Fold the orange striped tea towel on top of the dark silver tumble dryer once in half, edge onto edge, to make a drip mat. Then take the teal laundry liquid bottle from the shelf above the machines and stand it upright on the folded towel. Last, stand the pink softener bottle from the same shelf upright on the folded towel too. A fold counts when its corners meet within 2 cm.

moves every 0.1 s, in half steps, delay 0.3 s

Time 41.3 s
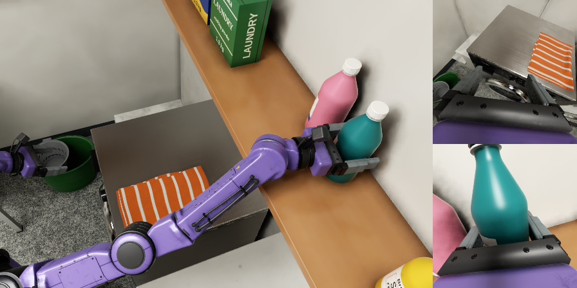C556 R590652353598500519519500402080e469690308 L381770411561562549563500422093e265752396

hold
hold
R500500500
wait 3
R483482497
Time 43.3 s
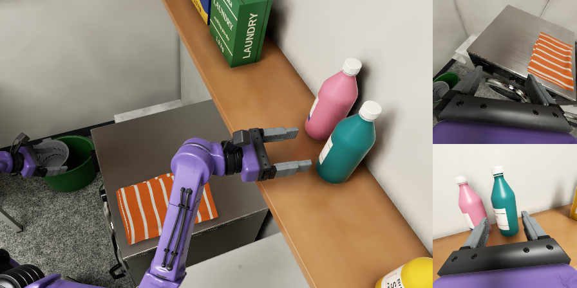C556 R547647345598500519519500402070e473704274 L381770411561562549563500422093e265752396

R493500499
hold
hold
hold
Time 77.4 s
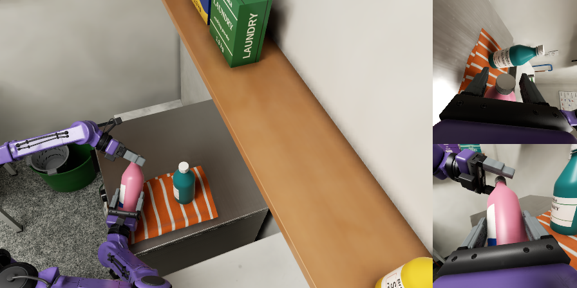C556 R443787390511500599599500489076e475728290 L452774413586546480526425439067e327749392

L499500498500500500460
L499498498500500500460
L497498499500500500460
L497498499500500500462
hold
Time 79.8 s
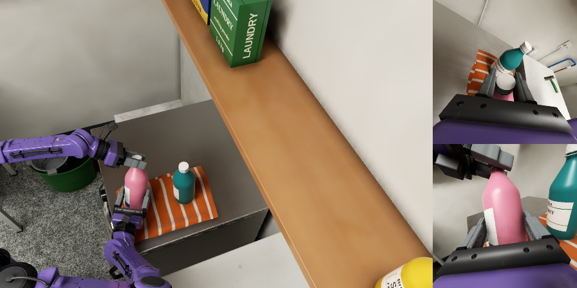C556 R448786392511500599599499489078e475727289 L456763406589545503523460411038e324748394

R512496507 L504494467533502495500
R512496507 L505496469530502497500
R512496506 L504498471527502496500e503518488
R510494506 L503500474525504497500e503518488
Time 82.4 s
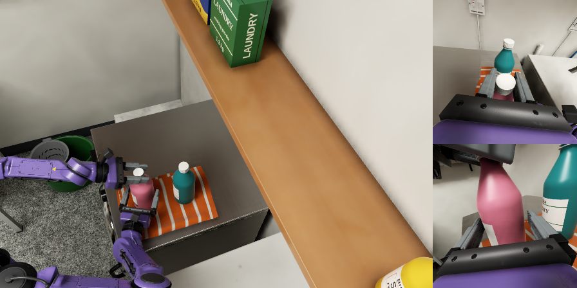C556 R453789393511500599599500489094e475727289 L459763395592534520521500402037e325754389

R492480419
R491474418
R490470420
R491472431
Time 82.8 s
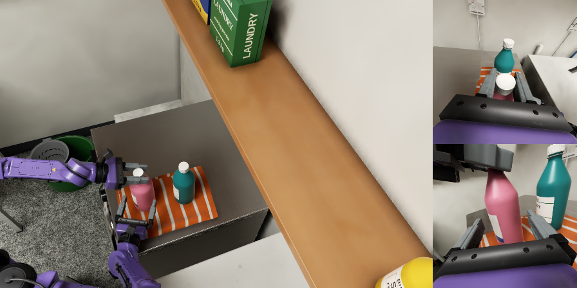C556 R451787380511501599599500489094e474724278 L459763395592534520521500402037e325754389

R494478447
R496486469
L499506503
hold
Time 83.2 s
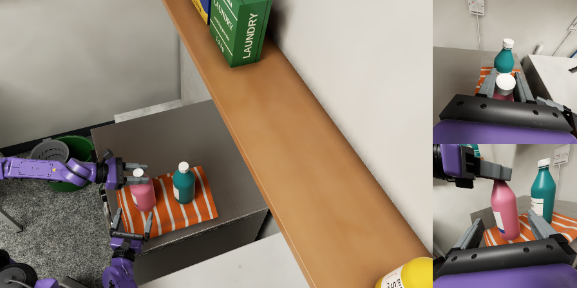C556 R450783368511500599599500489094e471721263 L459763394592534520521501402037e325754389

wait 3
R503500501
R503502501
hold
hold
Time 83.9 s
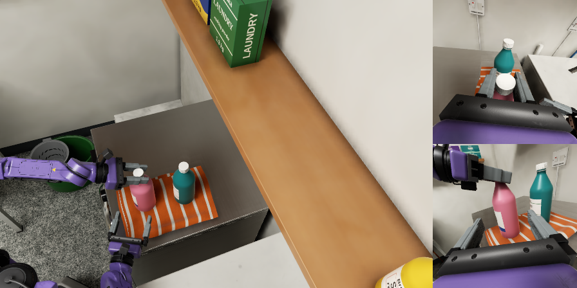C556 R450782366511500599599500489094e470720261 L459763395592534520521501402037e325754389

hold
L499502503
L499500503498500501540
L499500503498500501540
L498500501498500501540
L499498498500500500510
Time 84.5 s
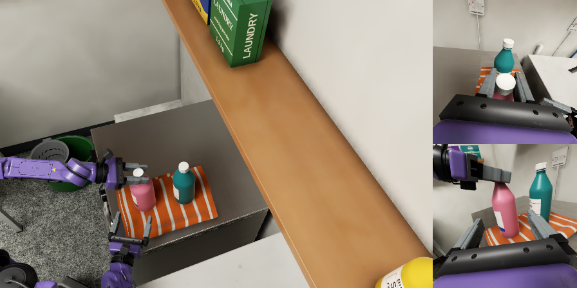C556 R450782366511500599599500489094e470720261 L459763395592534520521500402037e325754389

L499498498500500500500
hold
hold
hold
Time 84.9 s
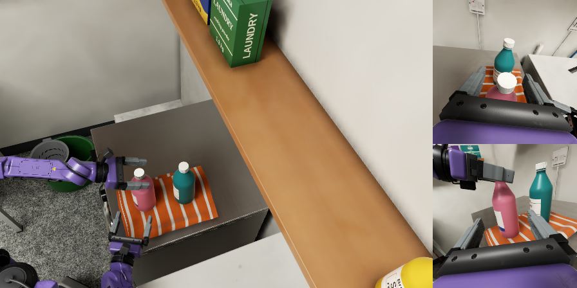C556 R450782366511500599599500489094e470720261 L459763395592534520521500402080e325754389

hold
hold
L501500502
hold
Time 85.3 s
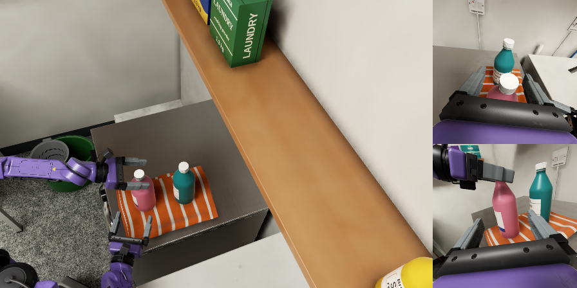C556 R450782366511500599599500489094e470720261 L459763395592534519521500402080e325754389

hold
hold
hold
L480492496500500500504e486510503
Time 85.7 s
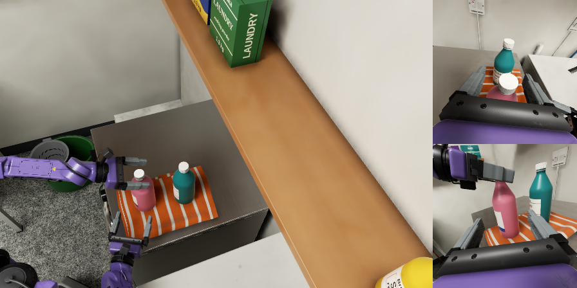C556 R450782366511500599599500489094e470720261 L459763395592534519521500402080e325754389

L461484492500500500510e469514509
L438474488e450520515
L427468487500500500504e441518520
L416466487e433516522
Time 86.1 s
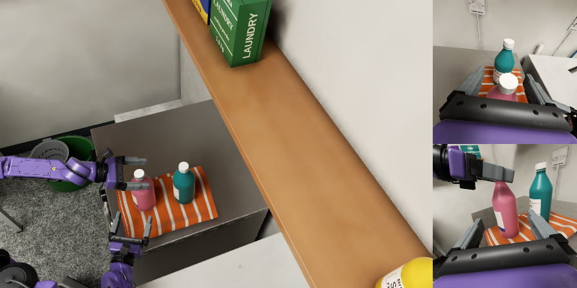C556 R450782366511500599599500489094e470720261 L458763395592534519521500402090e325754389

L411466490e428512521
L405468493e422508522
L403468496e417504522
L402468499e417500520
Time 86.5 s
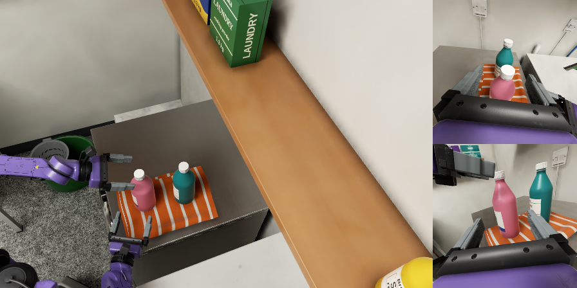C556 R450782366511500599599500489094e470720261 L444757392592534520521500402094e312758393

L407470501e420498519
L420476501e431496513
L438482501
L462488500
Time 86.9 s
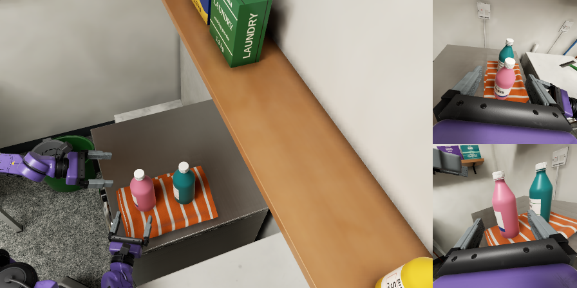C556 R450782366511500599599500489094e470720261 L428752392592534520521500402094e299758396

R501500502
hold
L500500500
hold
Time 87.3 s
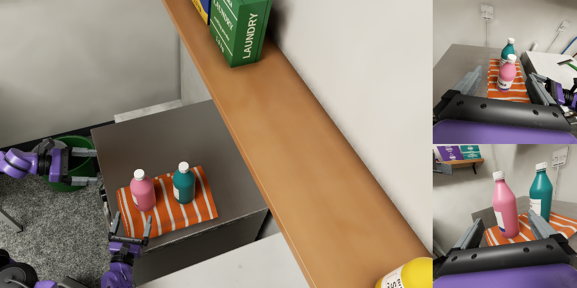C556 R450782366511500599599500489094e470720261 L420749392592534519521500402094e292757398

hold
hold
hold
hold
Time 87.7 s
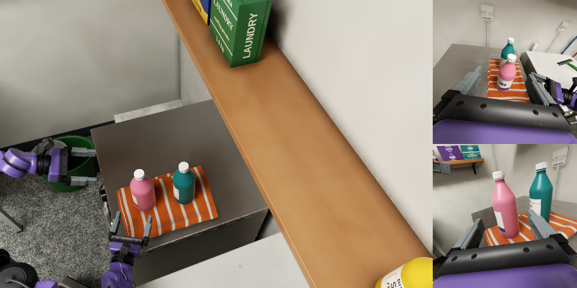C556 R450782367511500599599500489094e470720261 L420749392592534519521500402094e292757398

hold
hold
hold
hold
